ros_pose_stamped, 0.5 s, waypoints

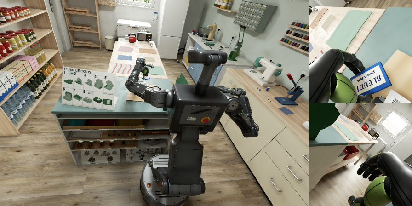R 392 -343 1013, 36 21 -91, 78 45 42, 47, tips 15 16 125, 21 77 125, 4 78 125, -12 78 121, -28 80 109. L 664 280 982, -2 1 -100, -93 36 2, 48, tips 15 -13 124, 24 -75 125, 6 -77 126, -10 -43 56, -22 -42 51. Base. Camera -618 347 1701, 77 -12 -63, -6 -99 12
right_pose: {position: {x: 0.3915, y: -0.3426, z: 1.0128}, orientation: {x: 0.488, y: 0.846, z: 0.187, w: 0.107}}
right_gripper: {position: 0.0469}
right_thumb: {thumb_x: 0.0152, thumb_y: 0.0156, thumb_z: 0.1246}
right_index: {index_x: 0.0212, index_y: 0.0771, index_z: 0.1253}
right_middle: {middle_x: 0.0036, middle_y: 0.0779, middle_z: 0.1249}
right_ring: {ring_x: -0.0124, ring_y: 0.0778, ring_z: 0.1214}
right_little: {little_x: -0.0280, little_y: 0.0804, little_z: 0.1089}
left_pose: {position: {x: 0.6645, y: 0.2796, z: 0.9816}, orientation: {x: 0.564, y: -0.826, z: -0.010, w: 0.003}}
left_gripper: {position: 0.0477}
left_thumb: {thumb_x: 0.0155, thumb_y: -0.0134, thumb_z: 0.1243}
left_index: {index_x: 0.0239, index_y: -0.0753, index_z: 0.1252}
left_middle: {middle_x: 0.0061, middle_y: -0.0768, middle_z: 0.1256}
left_ring: {ring_x: -0.0098, ring_y: -0.0435, ring_z: 0.0555}
left_little: {little_x: -0.0219, little_y: -0.0422, little_z: 0.0508}
base: {forward: 0.0000, left: 0.0000, turn_left: 0.000}

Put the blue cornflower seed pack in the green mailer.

right_gripper: {position: 0.0470}
right_thumb: {thumb_x: 0.0153, thumb_y: 0.0159, thumb_z: 0.1238}
right_middle: {middle_x: 0.0037, middle_y: 0.0772, middle_z: 0.1250}
right_ring: {ring_x: -0.0123, ring_y: 0.0776, ring_z: 0.1213}
right_little: {little_x: -0.0279, little_y: 0.0804, little_z: 0.1088}
left_pose: {position: {x: 0.5656, y: 0.1735, z: 0.9889}, orientation: {x: 0.303, y: -0.953, z: -0.011, w: 0.002}}
left_gripper: {position: 0.0327}
left_thumb: {thumb_x: 0.0152, thumb_y: -0.0241, thumb_z: 0.1231}
left_index: {index_x: 0.0227, index_y: -0.0702, index_z: 0.1251}
left_middle: {middle_x: 0.0060, middle_y: -0.0707, middle_z: 0.1243}
left_ring: {ring_x: -0.0099, ring_y: -0.0437, ring_z: 0.0553}
left_little: {little_x: -0.0216, little_y: -0.0422, little_z: 0.0510}
base: {forward: 0.0000, left: -0.0001, turn_left: 0.000}
